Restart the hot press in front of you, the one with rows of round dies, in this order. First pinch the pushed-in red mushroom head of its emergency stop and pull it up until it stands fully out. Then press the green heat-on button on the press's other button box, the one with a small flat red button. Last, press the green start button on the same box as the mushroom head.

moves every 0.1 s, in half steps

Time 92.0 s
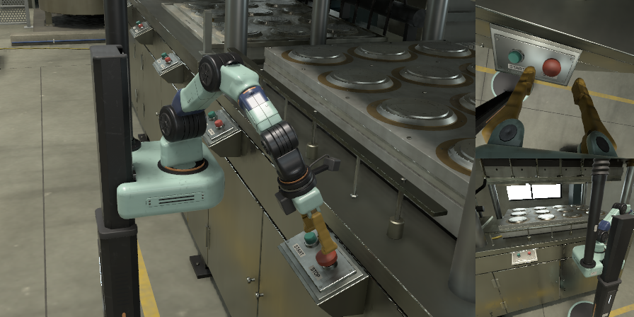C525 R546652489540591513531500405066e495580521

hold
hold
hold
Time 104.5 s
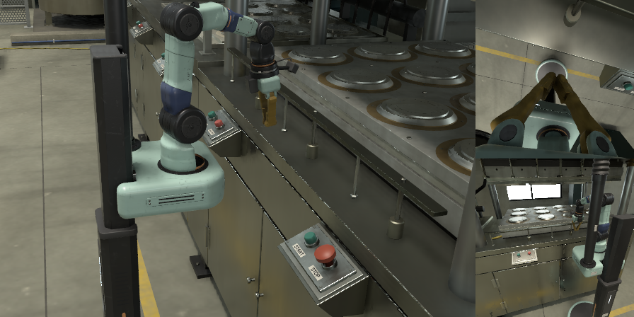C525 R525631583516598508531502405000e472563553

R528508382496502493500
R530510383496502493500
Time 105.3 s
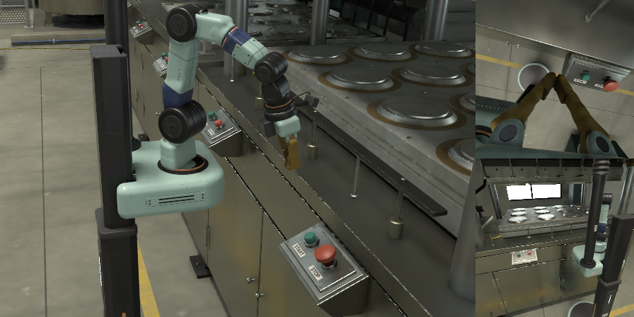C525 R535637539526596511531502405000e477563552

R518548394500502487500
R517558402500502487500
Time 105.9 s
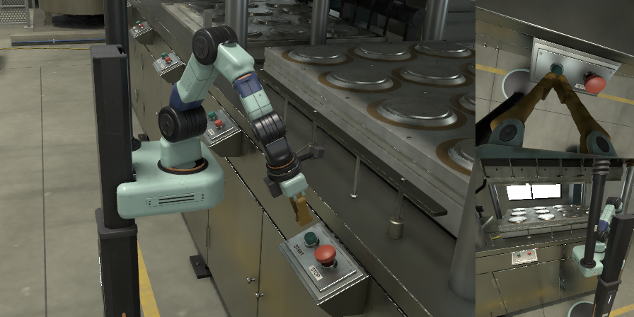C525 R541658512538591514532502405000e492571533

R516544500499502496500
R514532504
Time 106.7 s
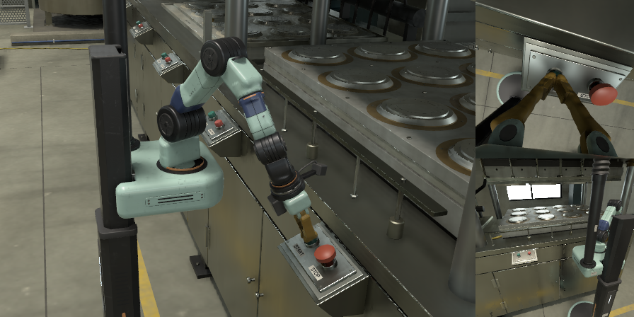C525 R544666513540590513531500405000e497575530

R494492500
R485472497498500501509
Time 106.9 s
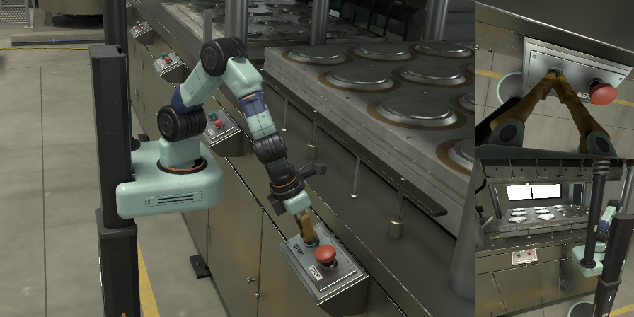C525 R544665513540591513531500405000e496574530

R471446496500500500500
R456428498500500500540
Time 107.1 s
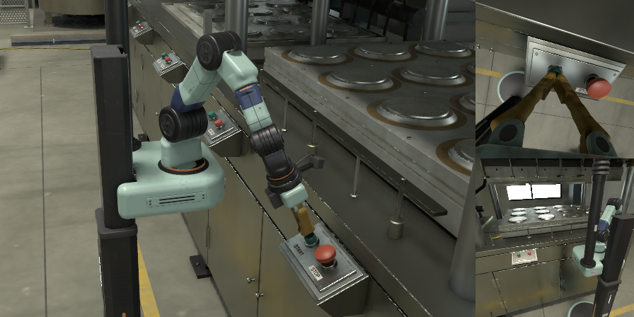C525 R541660512540591513531500405000e492571532

R443418501501500502540
R439418505501500502540
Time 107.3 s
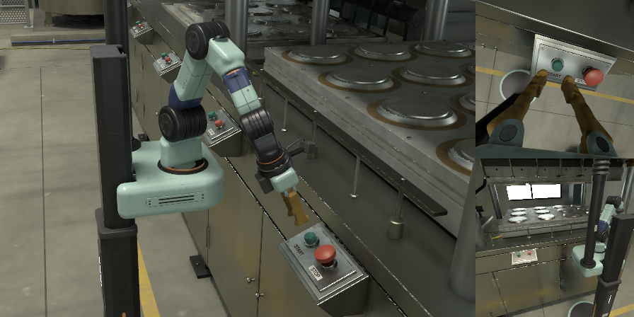C525 R536651512541591513531499405039e486567537

R438428508501500502540
R444440511501500502540
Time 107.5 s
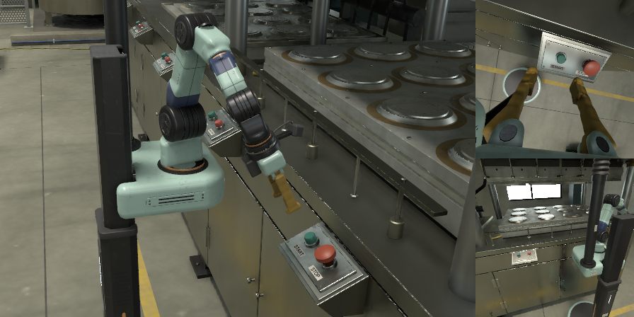C525 R531645513541590512531499405059e480565543

R455456509501498502531
R465470506
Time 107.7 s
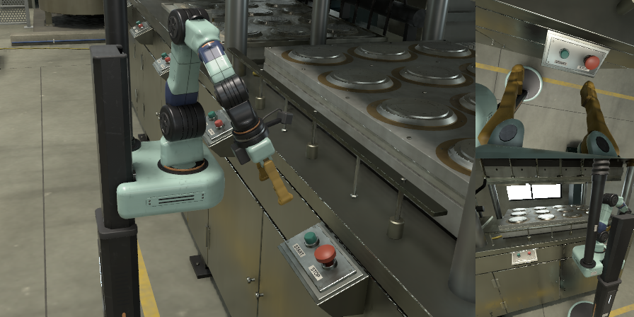C525 R524638514541590512531499405100e477564547

R481484503
hold
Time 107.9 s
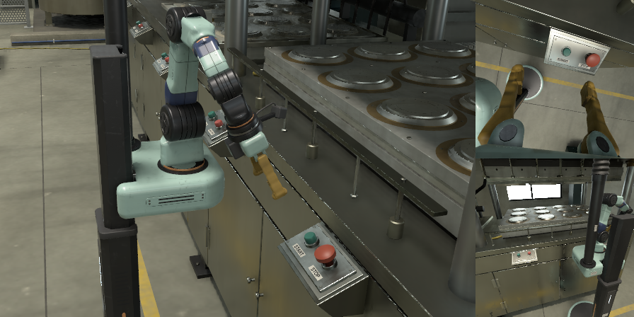C525 R522636514541590513531499405100e476563549

R500500500501500502500
hold
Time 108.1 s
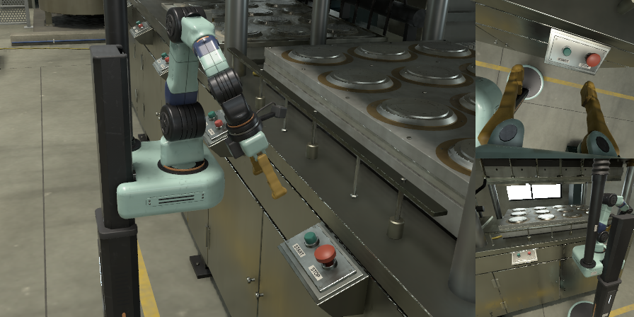C525 R522636514540591513531500405100e476563549

hold
hold
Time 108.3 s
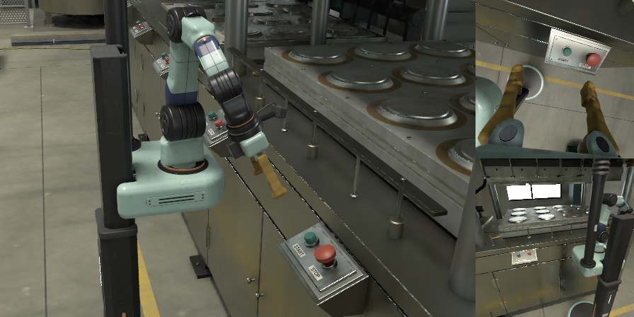C525 R522636514540591513531500405100e476563548

hold
hold
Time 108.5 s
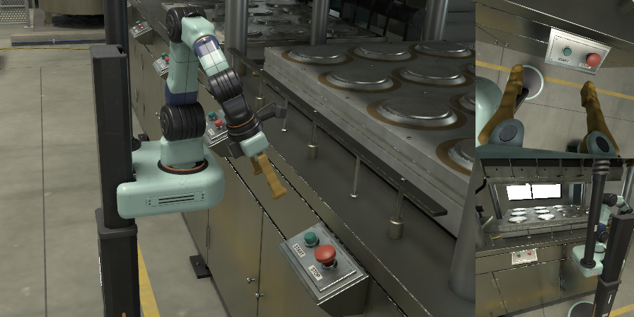C525 R522636514540591513531500405100e476563548

hold
hold
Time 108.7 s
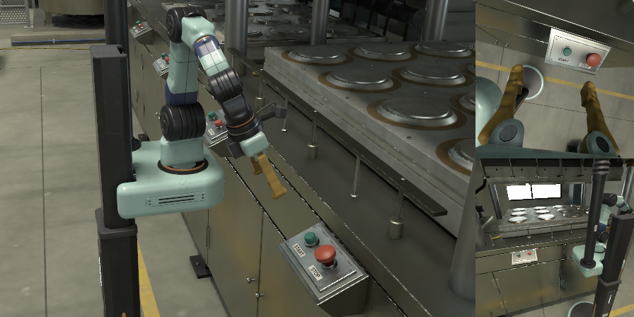C525 R522636514540591513531500405100e476563548

hold
hold
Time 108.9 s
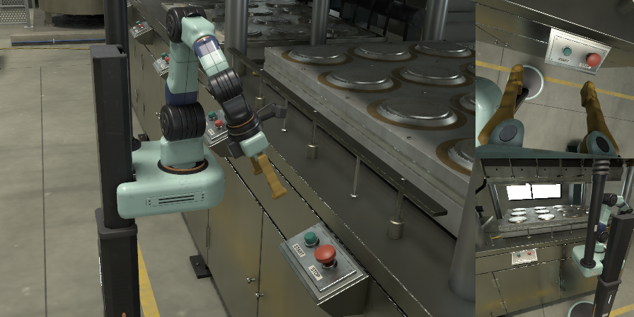C525 R522636514540591513531500405100e476563548

hold
hold
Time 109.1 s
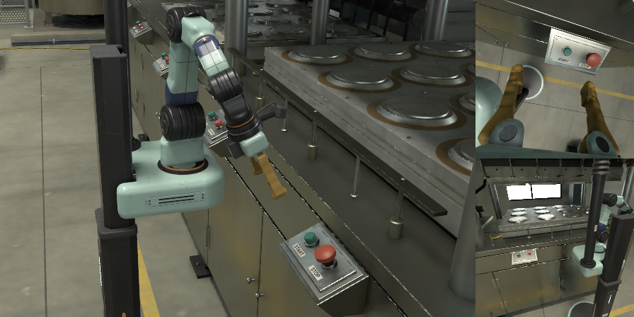C525 R522636514540591513531500405100e476563548

hold
hold
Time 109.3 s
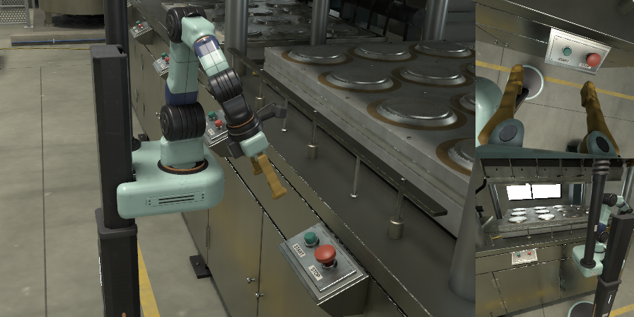C525 R522636514540591513531500405100e476563548

done
